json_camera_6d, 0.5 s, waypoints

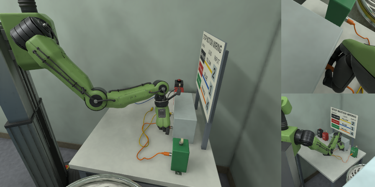R 138 177 775, 25 65 72, -15 76 -63, 2, tips 16 35 106, 18 57 108, 7 45 63, -10 44 56. Base. Camera 1406, -2 -89 -45
{"arm": {"position": [0.138, 0.177, 0.775], "rotation": [0.955, -0.051, -0.292, -0.151, 0.762, -0.629], "gripper": 0.002, "thumb": [0.016, 0.035, 0.106], "index": [0.018, 0.057, 0.108], "middle": [0.007, 0.045, 0.063], "ring": [-0.010, 0.044, 0.056]}, "base": [0.000, 0.000, 0.000]}

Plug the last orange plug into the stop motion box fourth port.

{"arm": {"position": [0.143, 0.175, 0.773], "rotation": [0.953, -0.060, -0.295, -0.146, 0.765, -0.628], "gripper": 0.000, "thumb": [0.018, 0.043, 0.101], "index": [0.020, 0.046, 0.102], "middle": [0.007, 0.045, 0.063], "ring": [-0.010, 0.044, 0.056]}, "base": [0.000, 0.000, 0.000]}
